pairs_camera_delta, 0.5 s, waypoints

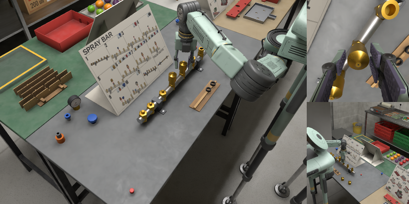R 128 -162 1114, 0 67 75, 100 3 -3, 43. Base. Camera 830, 0 -67 -75

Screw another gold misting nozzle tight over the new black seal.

position x=+0 y=+0 z=+0 rotation rx=+0.0 ry=-0.1 rz=-0.2 grip=-13
